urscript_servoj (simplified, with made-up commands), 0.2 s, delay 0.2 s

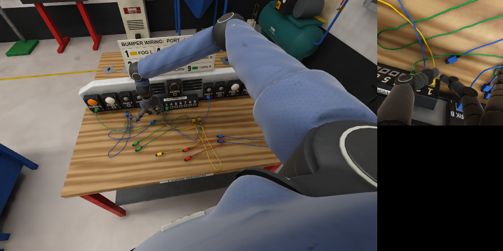R joints 84 29 -114 85 -65 -15 67, 849 -218 932, 16 -14 -98, 18 98 -11, 59, tips 0 -13 176, 15 126 155, -15 10 177. Torso joints 942. Base. Head -30 53. Camera 123 -44 1749, 52 -31 -80, -51 -86 0
servoj([1.4698, 0.5114, -1.9831, 1.4876, -1.1297, -0.2680, 1.1637])
rq_move(157)
set_thumb([0.000, -0.013, 0.176])
set_index([0.015, 0.126, 0.155])
set_middle([-0.015, 0.010, 0.177])
set_torso([0.942])
set_base([0.000, 0.000, 0.0000])
set_head([-0.5320, 0.9176])

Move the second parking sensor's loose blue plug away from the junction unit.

servoj([1.4124, 0.4582, -1.9096, 1.4268, -1.2439, -0.2755, 1.6456])
rq_move(158)
set_thumb([0.000, -0.012, 0.176])
set_middle([-0.015, 0.010, 0.178])
set_torso([0.940])
set_base([0.000, 0.000, 0.0001])
